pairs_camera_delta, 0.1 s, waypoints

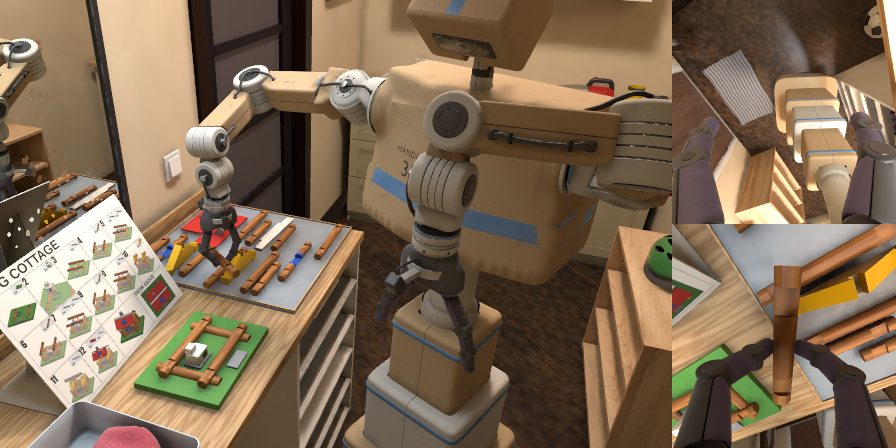R -284 88 1376, -2 88 47, 78 -28 56, 16, tips 0 -16 146, 0 16 146. L 122 158 774, -3 88 48, -72 -35 60, 126, tips 0 75 146, 0 -74 147. Base. Camera 841, 3 -88 -48

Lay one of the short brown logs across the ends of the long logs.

R: position x=+11 y=+56 z=-100 rotation rx=+0.9 ry=-18.4 rz=-10.1 grip=-14 thumb thumb_x=+0 thumb_y=+14 thumb_z=-6 index index_x=+0 index_y=-21 index_z=-9 | L: position x=+0 y=+0 z=+0 rotation rx=+0.0 ry=+0.0 rz=+0.1 | base forward=+0 left=+0 turn_left=+0.0
